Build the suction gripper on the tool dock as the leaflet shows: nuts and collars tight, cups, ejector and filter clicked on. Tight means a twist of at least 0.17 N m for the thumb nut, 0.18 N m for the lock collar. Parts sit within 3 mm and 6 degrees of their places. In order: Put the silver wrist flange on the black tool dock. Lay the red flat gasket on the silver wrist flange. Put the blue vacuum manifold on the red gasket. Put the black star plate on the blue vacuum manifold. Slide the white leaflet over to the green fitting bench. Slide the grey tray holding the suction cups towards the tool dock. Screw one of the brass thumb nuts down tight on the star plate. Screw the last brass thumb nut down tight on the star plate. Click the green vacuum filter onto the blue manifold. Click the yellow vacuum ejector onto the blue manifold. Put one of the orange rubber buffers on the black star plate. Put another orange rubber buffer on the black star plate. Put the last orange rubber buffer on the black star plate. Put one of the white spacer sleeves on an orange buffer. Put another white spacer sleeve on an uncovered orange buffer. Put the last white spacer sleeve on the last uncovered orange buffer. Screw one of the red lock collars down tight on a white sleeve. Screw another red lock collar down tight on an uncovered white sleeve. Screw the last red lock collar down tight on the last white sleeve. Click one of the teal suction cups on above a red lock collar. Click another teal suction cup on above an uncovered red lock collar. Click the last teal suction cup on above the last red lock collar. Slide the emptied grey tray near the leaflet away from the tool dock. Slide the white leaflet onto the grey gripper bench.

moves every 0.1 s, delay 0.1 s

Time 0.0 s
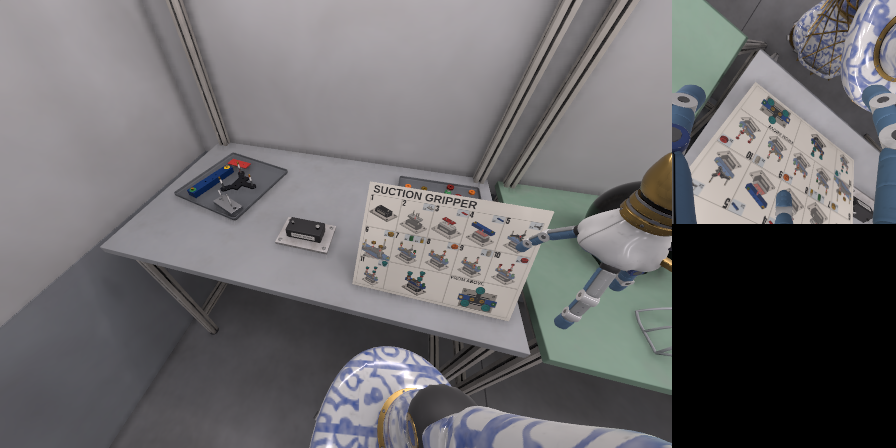C547 R597599307500600501400500507142t500418647i571541647m429541647e546538243 E505547

hold
E498510
E493535
E487563
E483580
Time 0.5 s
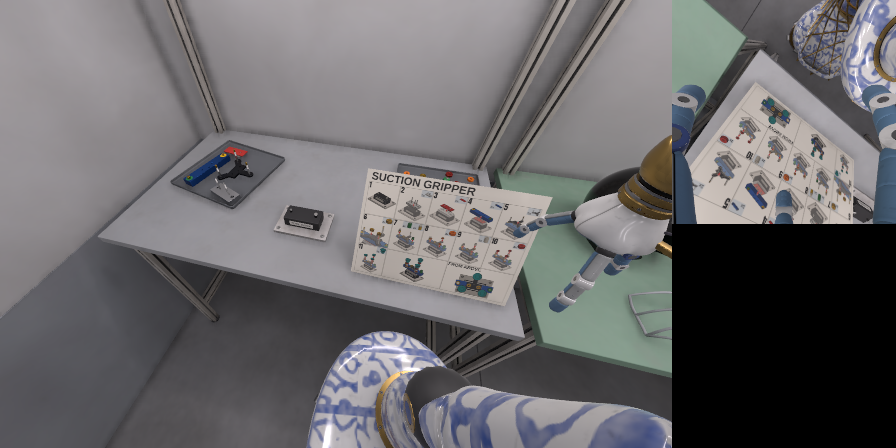C551 R596597309500600501400500505142t500418647i571541647m429541647e546537244 E504551

E484574
E490549
hold
hold
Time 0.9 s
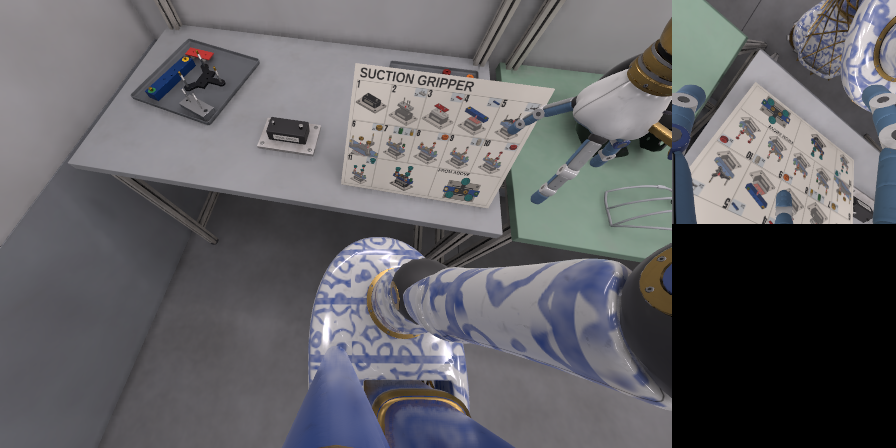C568 R591593318500600501400500499142t500418647i571541647m429541647e545532250 E500568

hold
hold
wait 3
B500502500
B501506499
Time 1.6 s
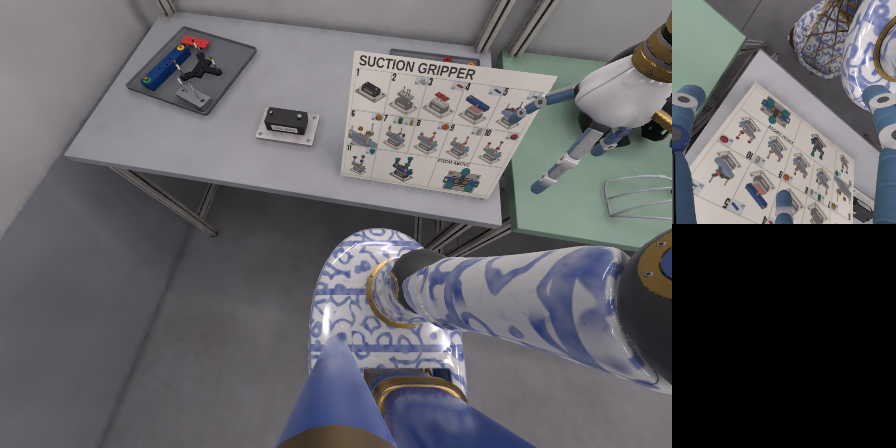C569 R591593318500600501400500499142t500418647i571541647m429541647e545532250 E500569

B501511498
B501515498
B502518498
B502522497
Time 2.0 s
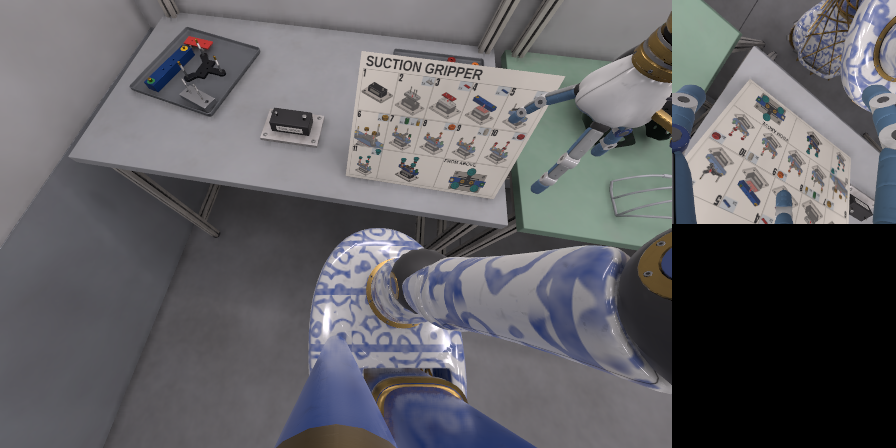C569 R591593318500600501400500499142t500418647i571541647m429541647e546532250 E500569

B502526496
B503530496
B503533495
B503537495
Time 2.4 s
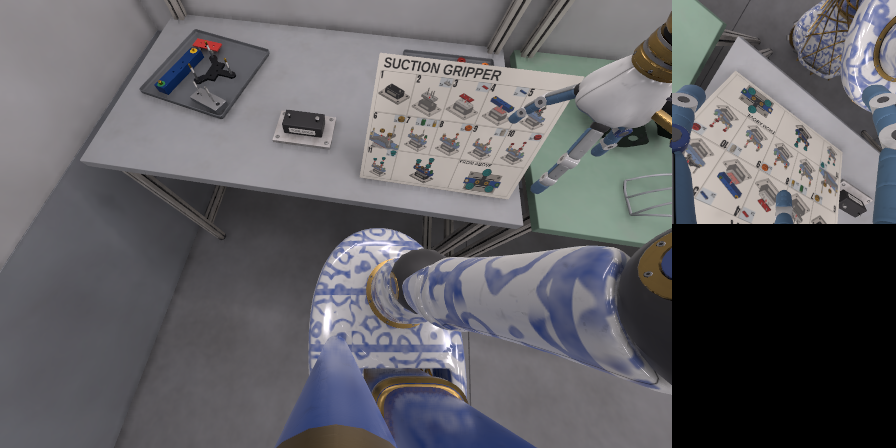C569 R591593318500600501400500499142t500418647i571541647m429541647e547532250 E500569

B504540495
B505544494
B504546493
B504549493
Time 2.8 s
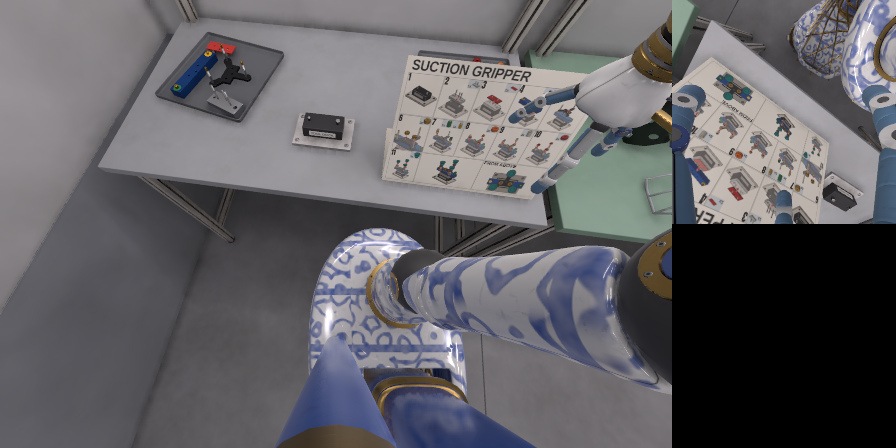C569 R591593318500600501400500499142t500418647i571541647m429541647e545532250 E500569

B505551493
B506553493
B505554493
B505556492
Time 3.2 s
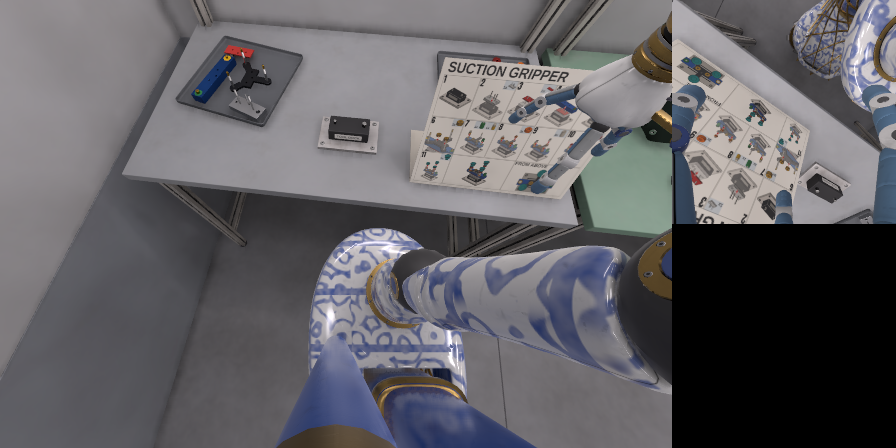C569 R591593318500600501400500499142t500418647i571541647m429541647e545532250 E500569

B506558492
B506559492
B506559492
B505560491
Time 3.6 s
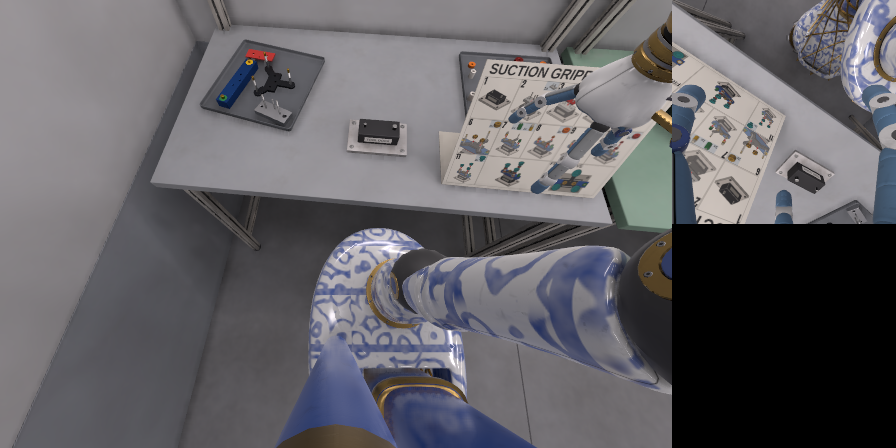C569 R591593318500600501400500499142t500418647i571541647m429541647e546532250 E500569

B505559491
B506560492
B506558492
B506560492
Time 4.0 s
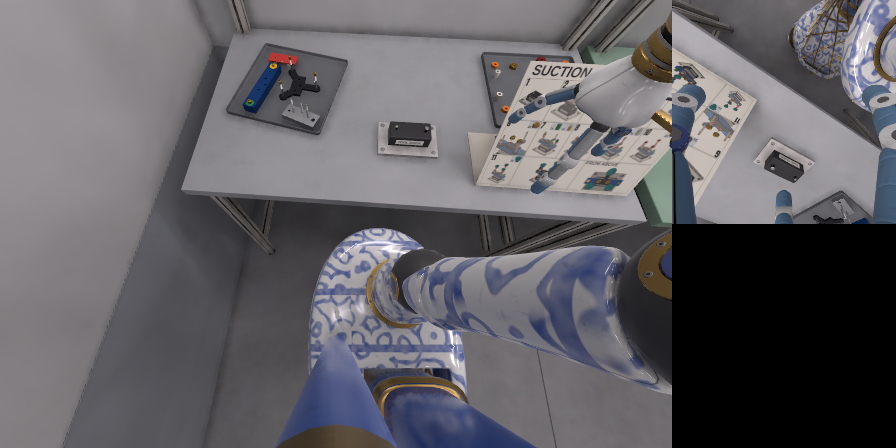C569 R591593318500600501400500499142t500418647i571541647m429541647e549532250 E500569

B505556493
B505556492
B505554492
B505553493
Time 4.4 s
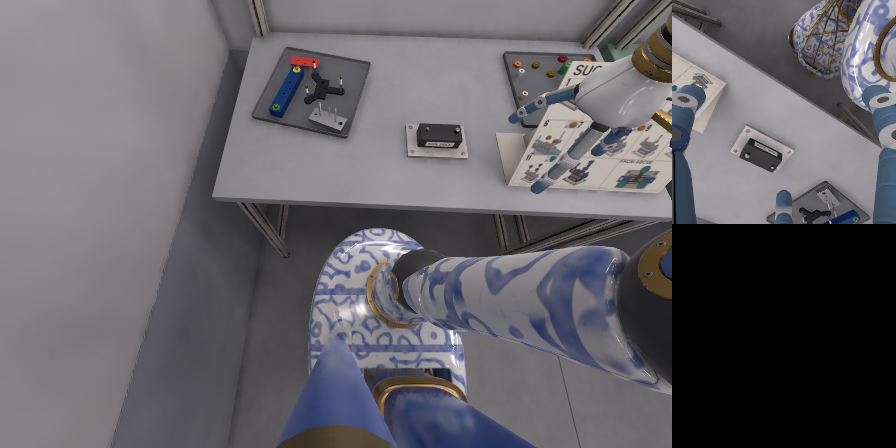C569 R591593318500600501400500499142t500418647i571541647m429541647e548532250 E500569

B505550493
B505547493
B505545494
B504543494
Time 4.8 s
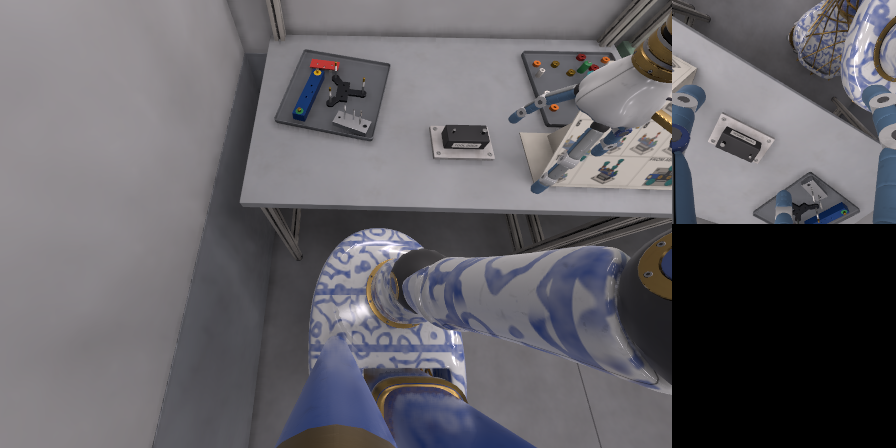C569 R591593318500600501400500499142t500418647i571541647m429541647e548532250 E500569

B503539494
B503536495
B503532496
B503529496
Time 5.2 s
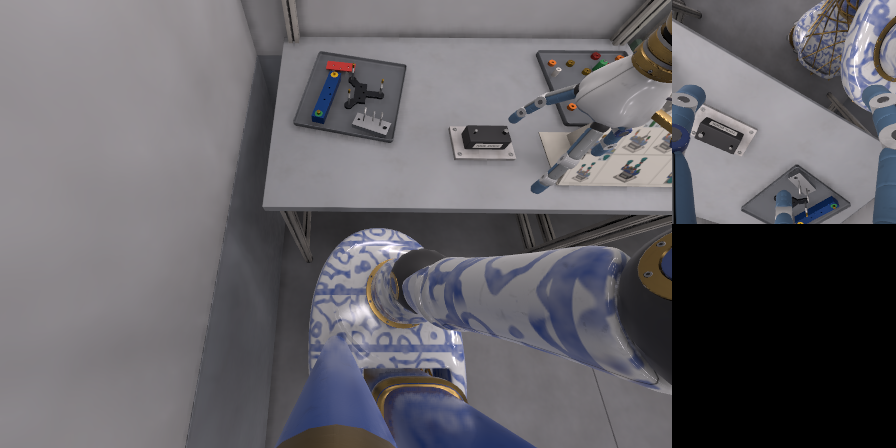C569 R591593318500600501400500499142t500418647i571541647m429541647e547532250 E500569

B503525496
B502522497
B501517498
B501513498
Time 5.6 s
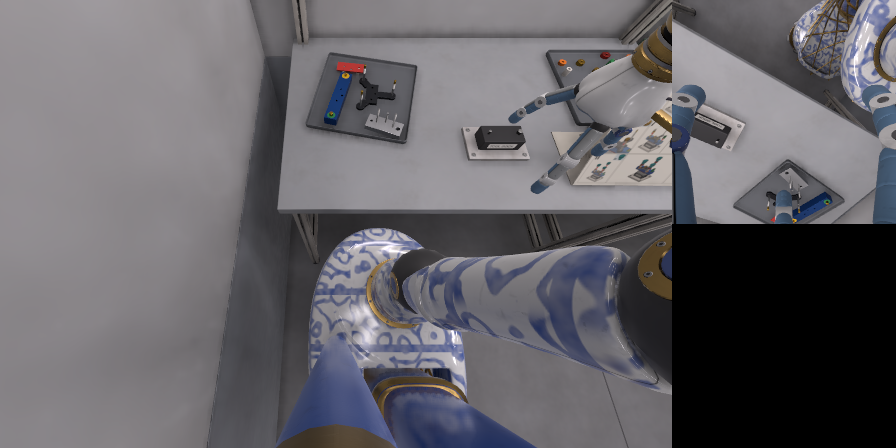C569 R591593318500600501400500499142t500418647i571541647m429541647e546532250 E500569

B501509499
B501505500
hold
hold
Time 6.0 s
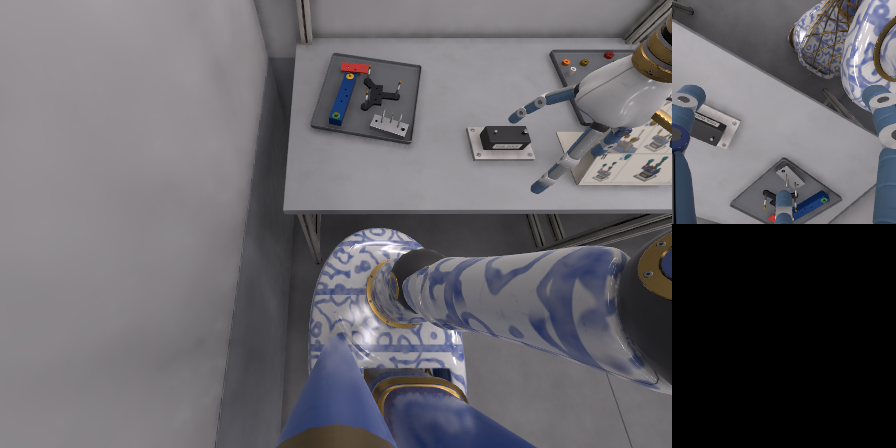C569 R591593318500600501400500499142t500418647i571541647m429541647e546532250 E500569

hold
hold
E493495
E470478
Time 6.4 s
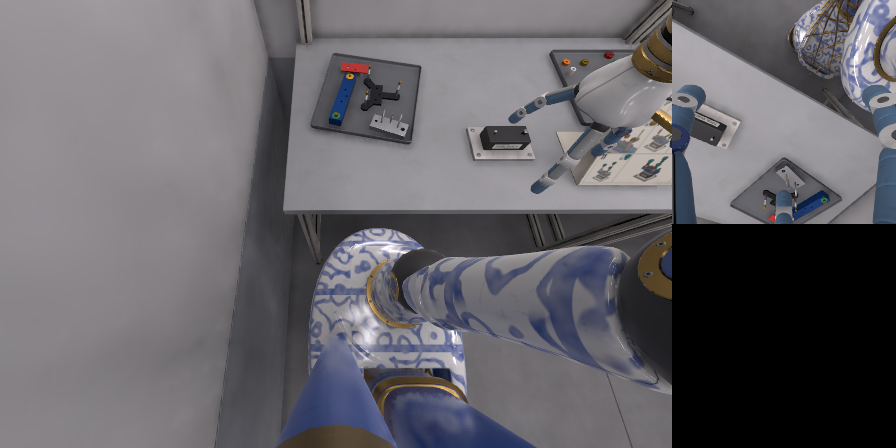C568 R591593319500600501400500499142t500418647i571541647m429541647e545532250 E500569

E439456
E412436
E401429
E413437
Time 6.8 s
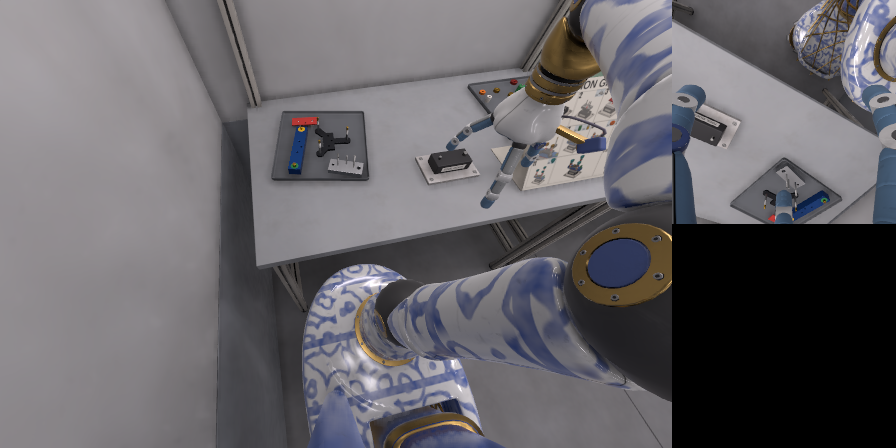C558 R566596337500600501404500473142t500418647i571541647m429541647e540535260 E485558

E441457
hold
hold
hold
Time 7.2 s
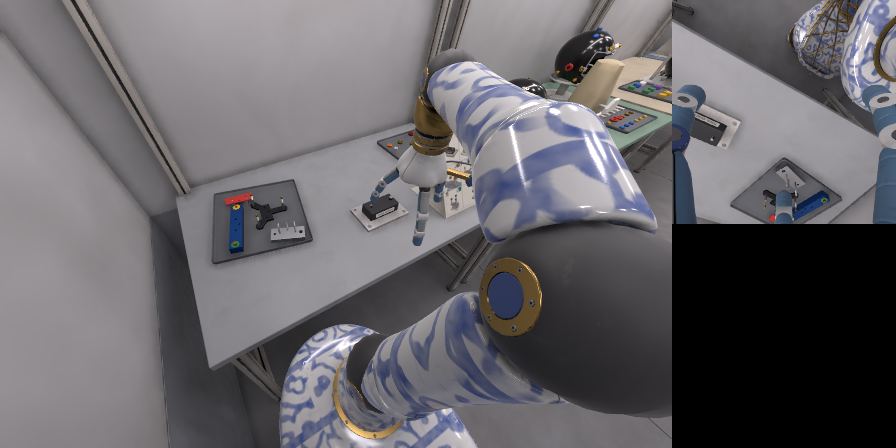C547 R538599349500600501414500450142t500418647i571541647m429541647e533538267 E470547

hold
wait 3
R500503500e500503500
R500509500e500510500
R500516500e500517500
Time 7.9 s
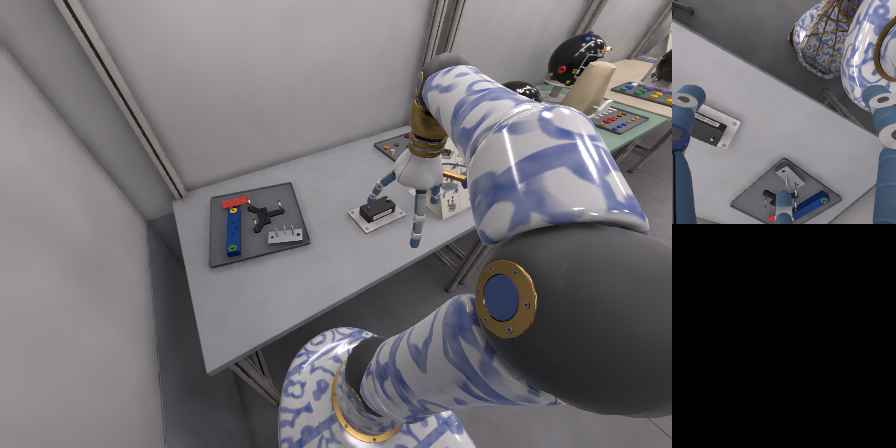C547 R538599349500600501414500449142t500418647i571541647m429541647e532538268 E470547

R500522500e500521500
R500527500e500521500
R500525500e500521500
R500520500e500521500
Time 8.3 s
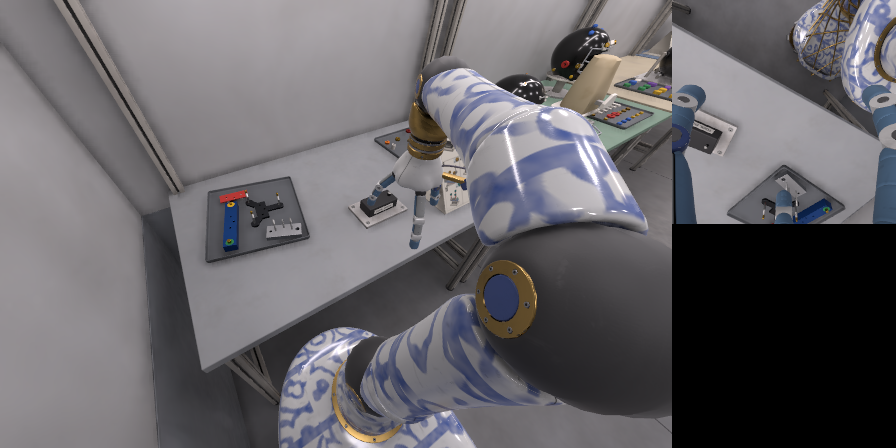C547 R538600349500600501414500449142t500418647i571541647m429541647e532538268 E470547

R500520500e500521500
R500520500e500521500
R500521500e500521500
R500520500e500521500
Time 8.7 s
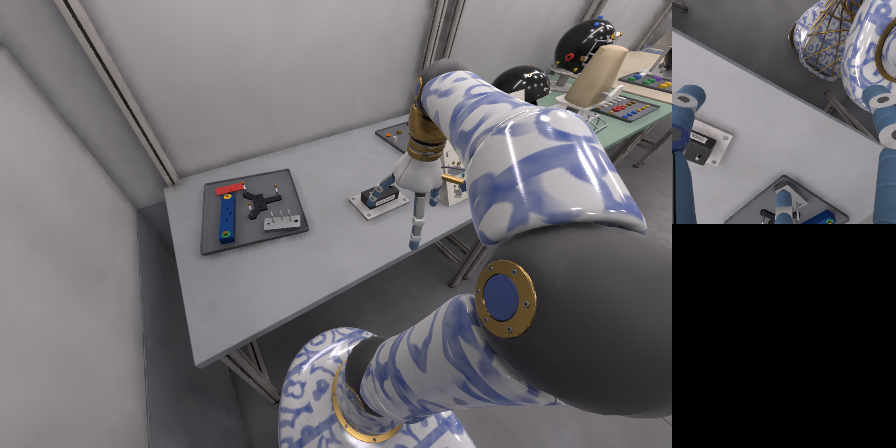C547 R538600349500600501414500449142t500418647i571541647m429541647e532538268 E470547

R500521500e500521500
R500520500e500521500
R500517500e500521500
R500510500e500517500
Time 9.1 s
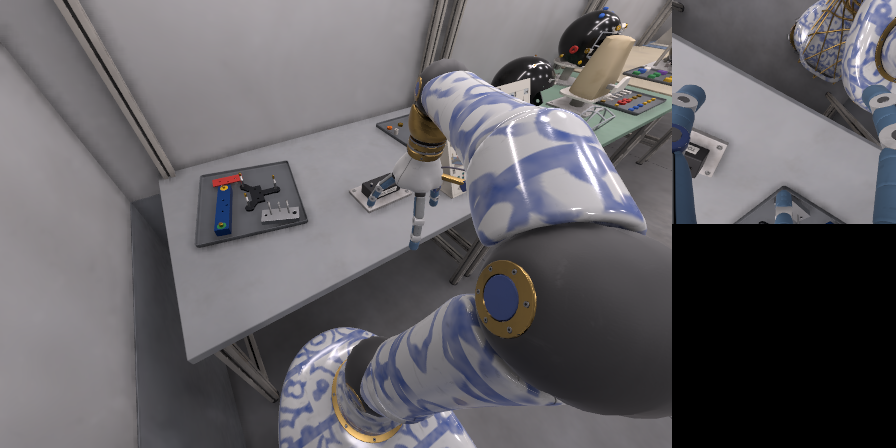C547 R538600349500600501414500449142t500418647i571541647m429541647e532538268 E470547

hold
hold
hold
hold
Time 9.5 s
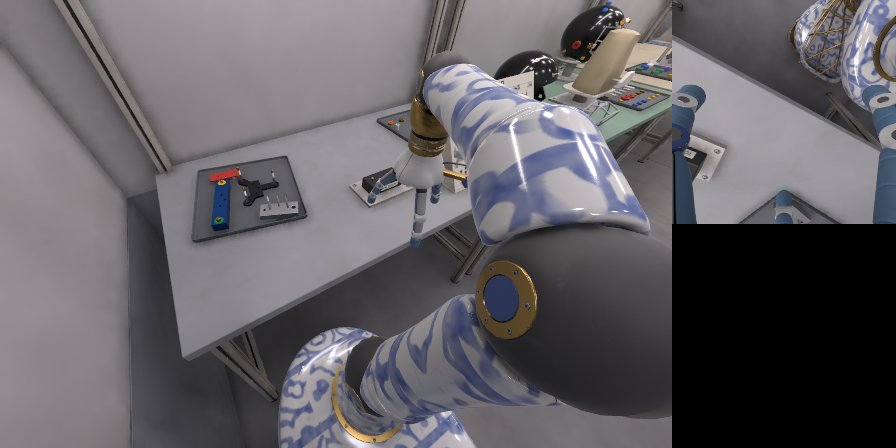C547 R538598349500600502414500449142t500418647i571541647m429541647e532538268 E470547

hold
B502501500
B508502500
B518504500
B528506500
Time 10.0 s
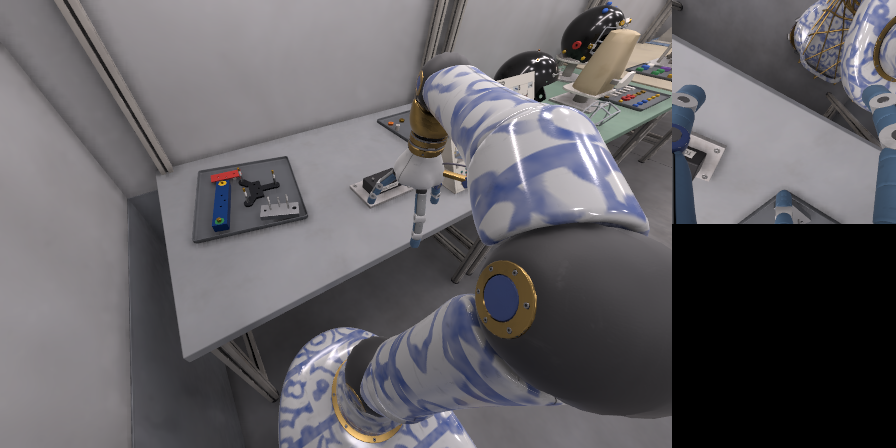C547 R538599349499600502414500449142t500418647i571541647m429541647e532538268 E470547

B536507500
B541508500
B543509500
B542509501
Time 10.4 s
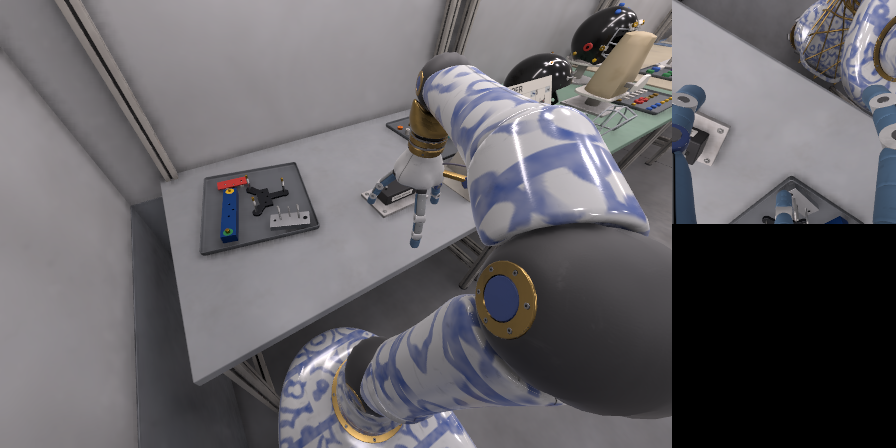C547 R538599349499600501414500449142t500418647i571541647m429541647e532538267 E470547

B539508501
B532507500
B523505500
B512503500
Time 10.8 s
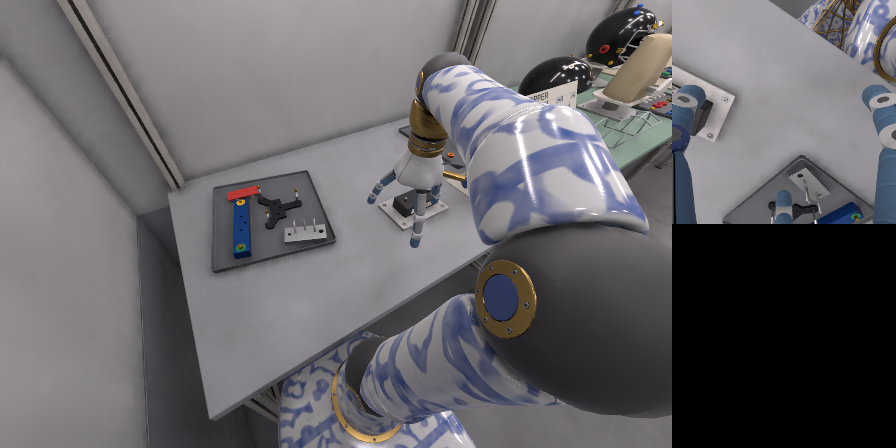C547 R538599349500600501414500449142t500418647i571541647m429541647e532538267 E470547

hold
hold
hold
R499500501500501500500
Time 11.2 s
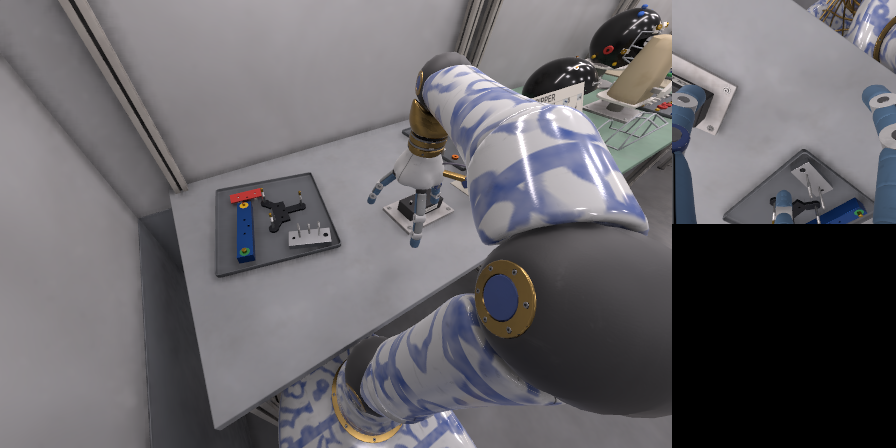C547 R538599349500600501414500449142t500418647i571541647m429541647e532538268 E470547

R496501501500504500500t500503501i496498502m504498502
R491502502500509500500t500508503i490494504m510494504
R487503503500513500500t500503500i498499500m502499500
R484503503500516500500t500506502i491495503m509495503
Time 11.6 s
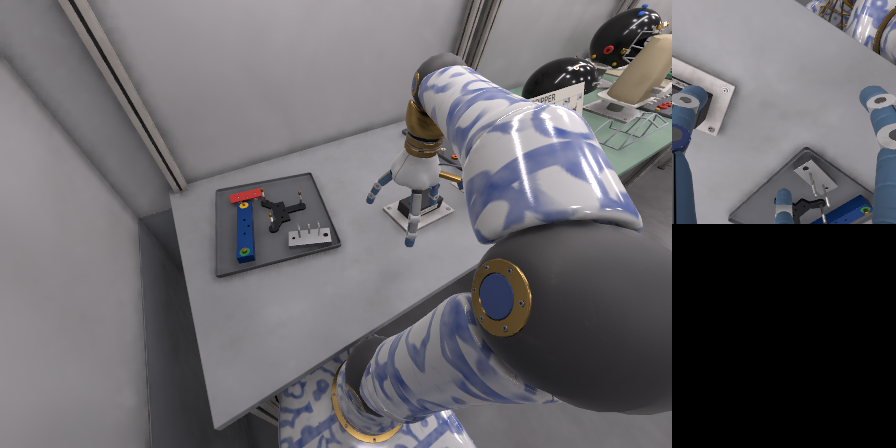C547 R536599350500600501411500455140t500421648i567539648m433539648e531538268 E470547

R482503504500517500500t500497498i504503497m496503497
R482503504500517500500t500501499i501500498m499500498
R482503504500517500500t500501498
R482502503500517501500t500504499i499499498m501499498
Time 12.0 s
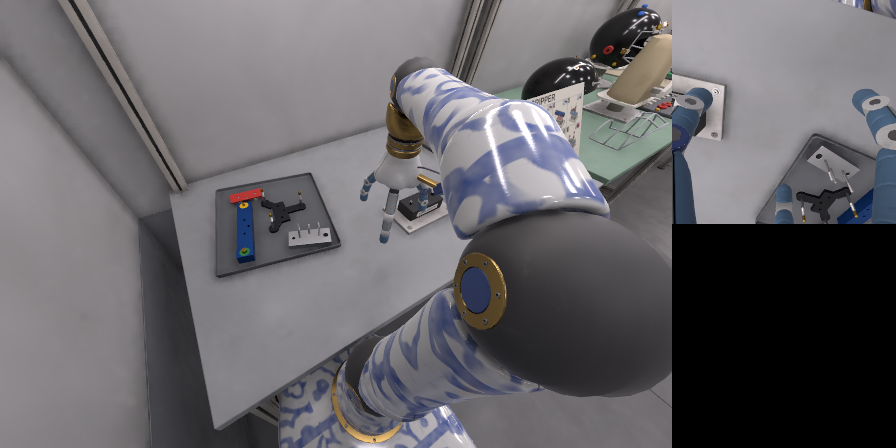C547 R528601351501600501402501479136t500423648i565538648m435538648e529537270 E470547

R482503503500516501500t500504499i497499499m503499499
R483505504500516500500t500505500i496498500m504498500
R483505504500517500500i496498500m504498500
R483504503500517501500t500504502i493496502m507496502
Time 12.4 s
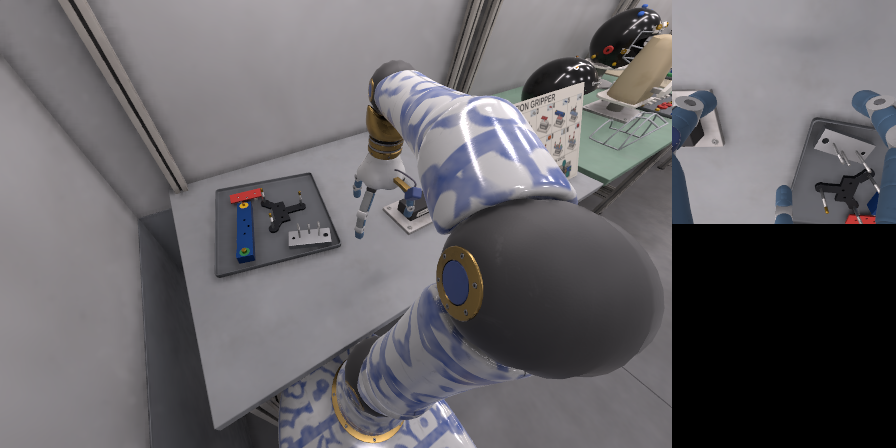C547 R521602353501600501400501504128t500429646i563536647m437536647e526537271 E470547

R483504503500517501500t500499500i499499500m501499500
R484504504500517500500t500502500i497498500m503498500
R484504504500517500500t500502499i498499499m502499499
R483504504501517500500t500503499
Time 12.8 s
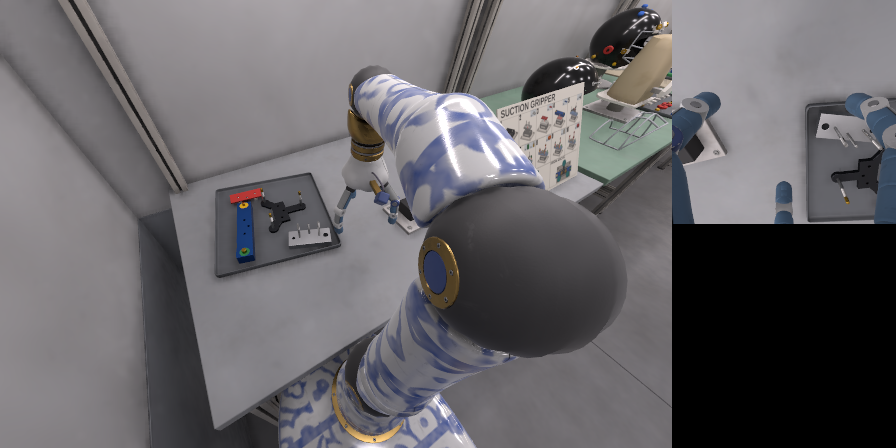C547 R513604354501600501405501530120t500431647i559534647m441534647e524536274 E470547

R482504504501517500500t500503500i497498500m503498500
R482504504500516501500t500504500i496498500m504498500
R482503504500516501500i496498500m504498500
R482503504500517500500t500503500i496498500m504498500
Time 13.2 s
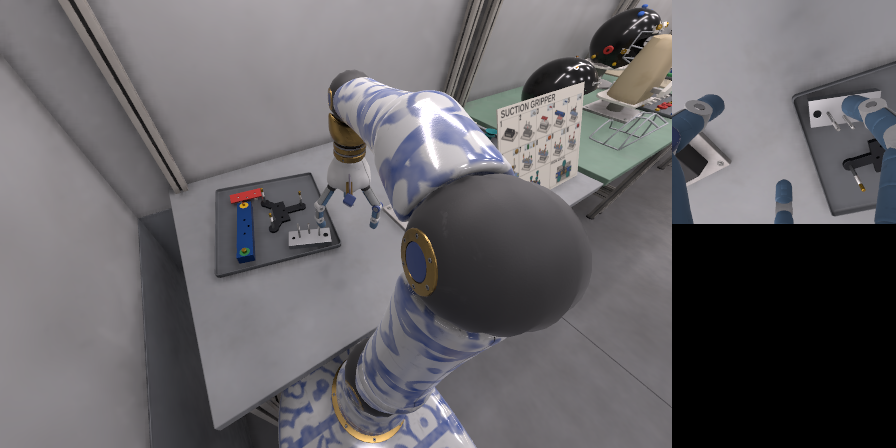C547 R505606355501600501416501554112t500435647i555532647m445532647e522536276 E470547

R483504503500517500500t500503500i497498500m503498500
R483504503500517501500t500503500i496497500m504497500
R482504504500517501500t500503500
R481504504500516500500t500504500i496498500m504498500
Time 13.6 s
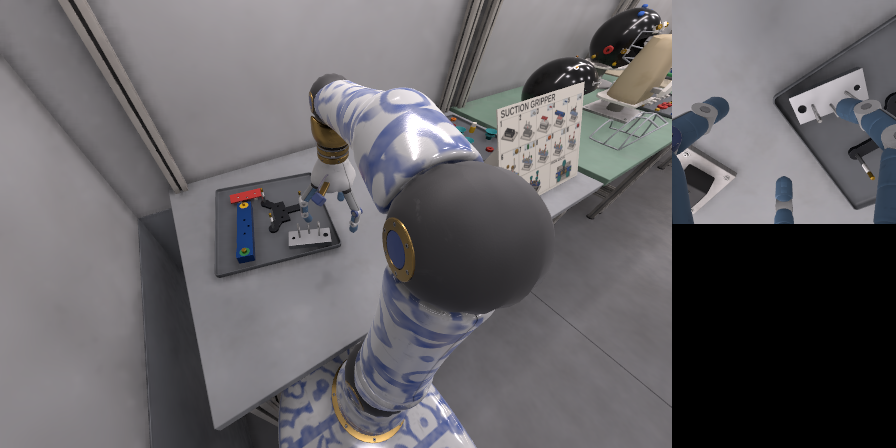C547 R496608357502600500435501576101t500439647i550529647m450529647e518536280 E470547

R482504504500516500500t500504500
R483503503501517500500t500504500i496498500m504498500
R483503503501517501500t500503500
R483503503500517501500t500503500i496497500m504498500
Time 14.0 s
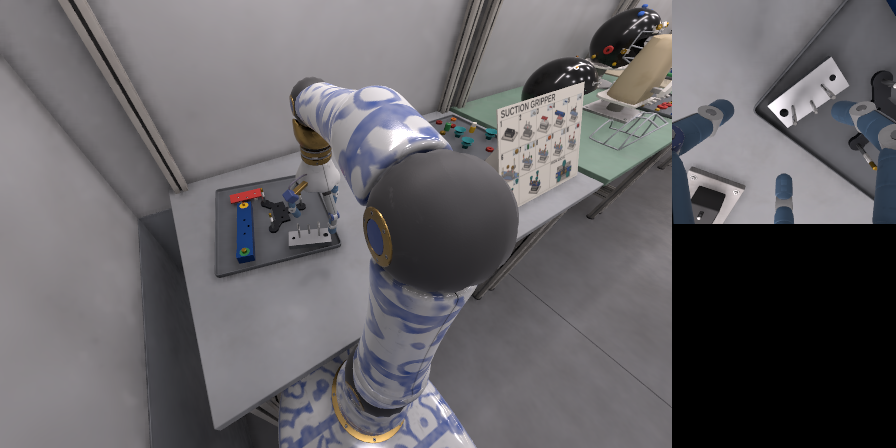C547 R490609358502600500454501589094t500443647i547527647m453527647e516536283 E470547

R482504504500517500500t500503500m503498500
R483504503500516500500t500503500i497498500m503498500
R487503502500512501500t500504500
R492501502500508501500t500505500
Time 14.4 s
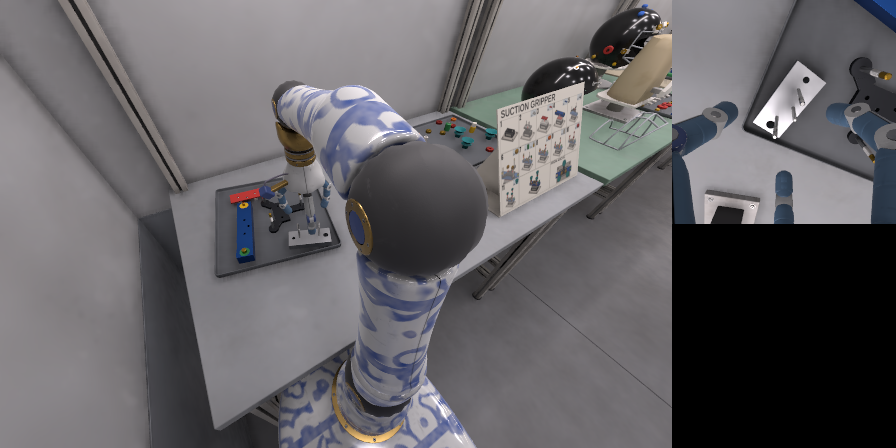C547 R482611359502600500478501598086t500447647i543525647m457525647e513537286 E470547

R496500501500504500500i495497500m505497500
Rt500510499i486492498m514492498
Rt500501500i500501500m500500499
Ri504503500m496502500
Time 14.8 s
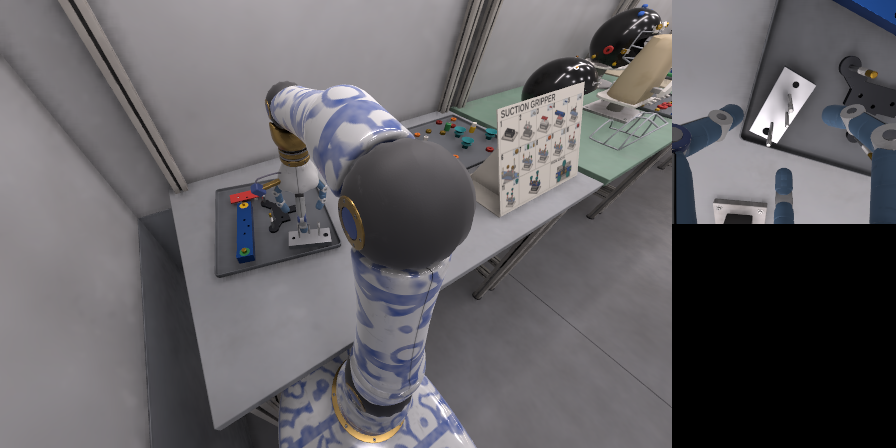C547 R479611360502600500485501599073t500453647i538521646m462522646e512537287 E470547

hold
hold
R501504503
R501509505
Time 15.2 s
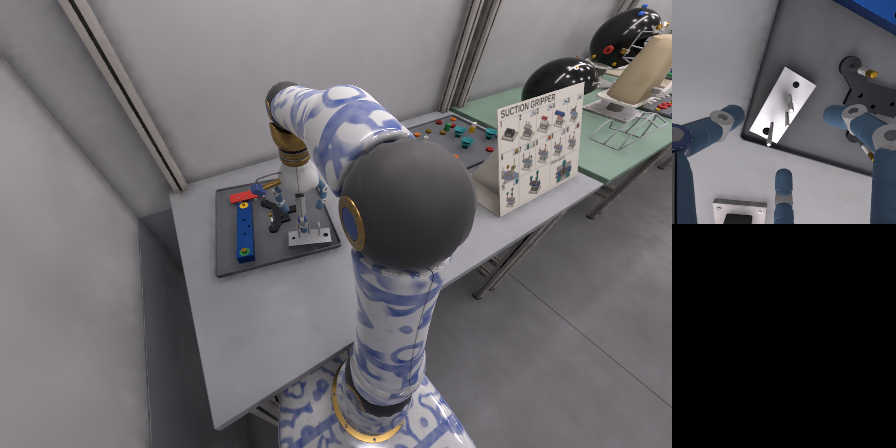C547 R479611360502600500485501599079t500452647i541524646m459524646e512537287 E470547

R501514506
R501517506
R501519506
R501519504
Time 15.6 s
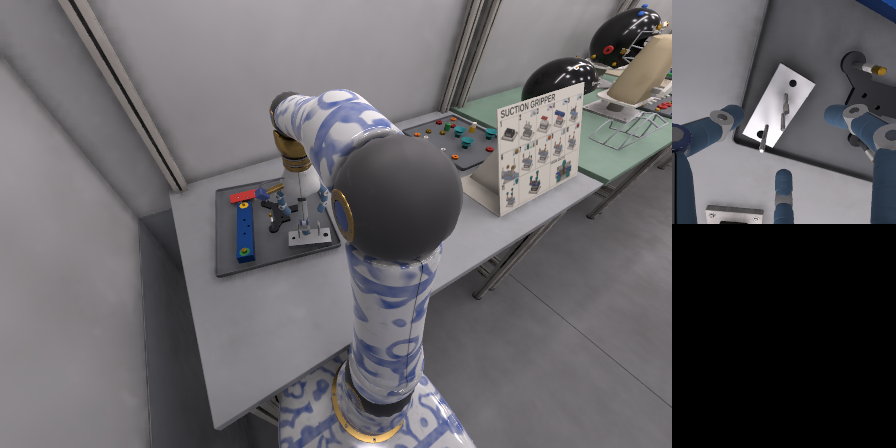C547 R480618363502600499485501599080t500452647i542524646m459524646e510537291 E470547

R502519502
R502519501
R501514501
R500509500
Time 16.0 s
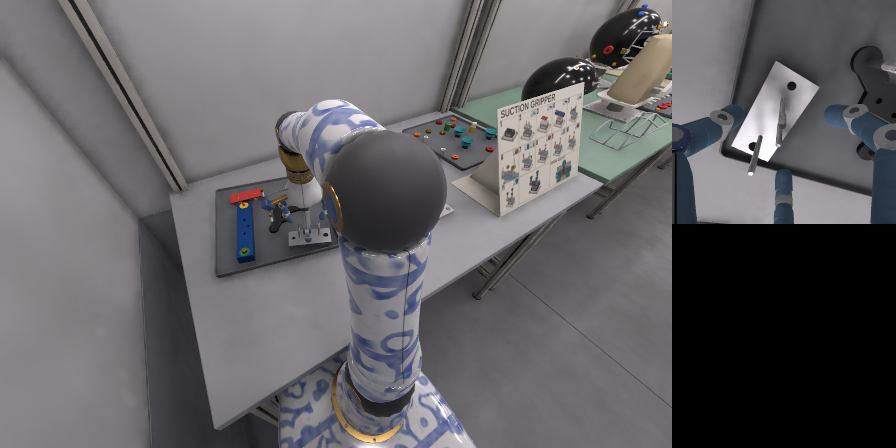C547 R481626364502600499485501599080t500452647i542524646m459524646e508538293 E470547

hold
hold
R500500499
hold
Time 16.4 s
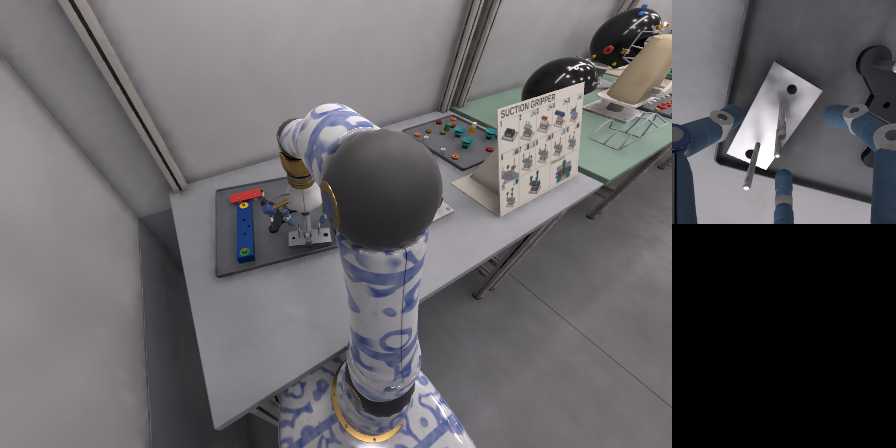C547 R480628364502600500485501599080t500452647i542524646m459524646e508538293 E470547

hold
R500502500
R499505499
R499507499
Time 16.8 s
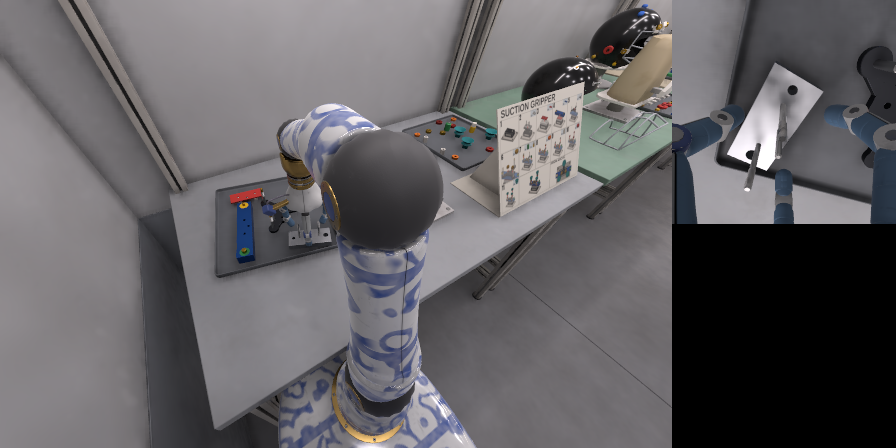C547 R480628363502600500485501599080t500452647i542524646m459524646e508538293 E470547

R499507500
R500507501
R500506500
R500504500
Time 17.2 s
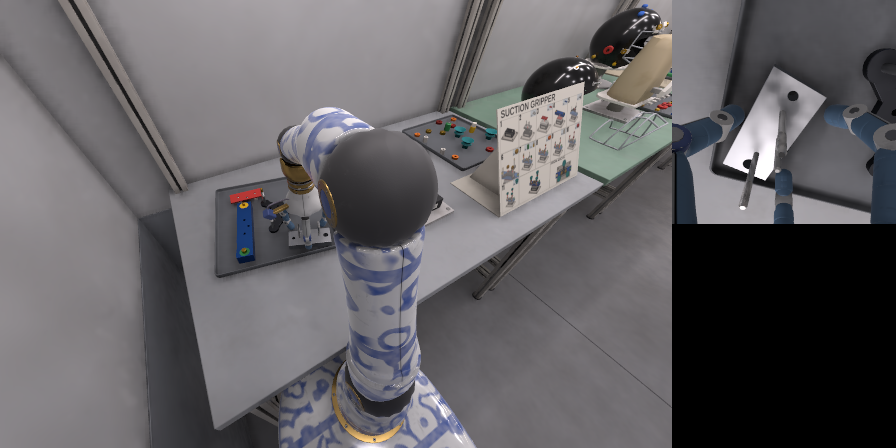C547 R480632363502600499485501599080t500452647i542524646m459524646e507538294 E470547

R500502500
hold
hold
R500500500t500503500i498498500m502499500
Rt500508500i493496500m507496500
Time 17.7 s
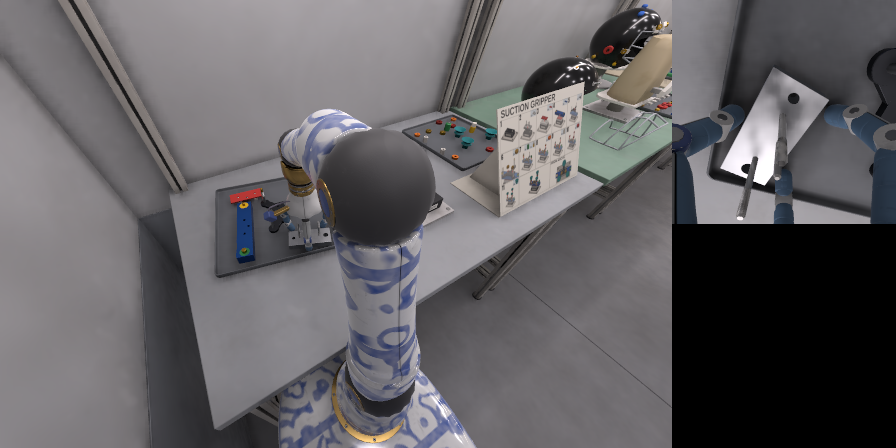C547 R480633363502600500485501599080t500452647i542524646m459524646e507538294 E470547

Rt500512500i490494500m510494500
Rt500499500i490494500m510494500
Rt500503499i496497499m504498499
Rt500513496i488492496m512492496
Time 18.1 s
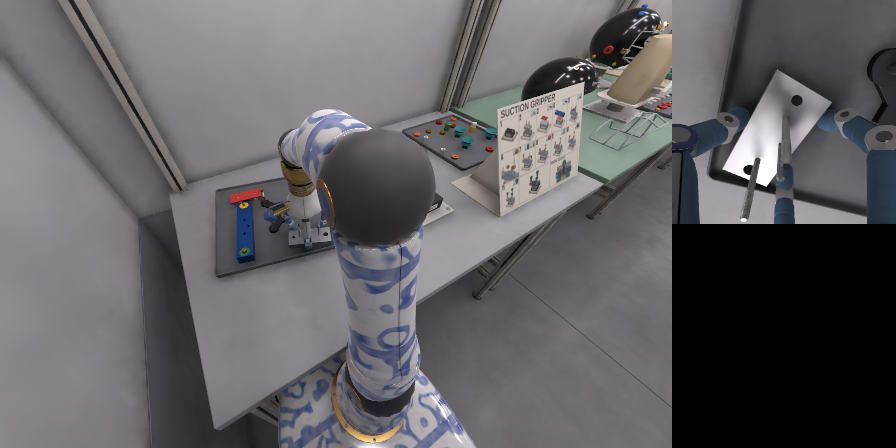C547 R480633363502600500485501599064t500456647i533520647m467519647e507538294 E470547

Rt500524493i481487492m519487492
Rt500525493i480485492m520485492
Rt500529492i483483492m518483492
Rt500529491i489483494m511483494
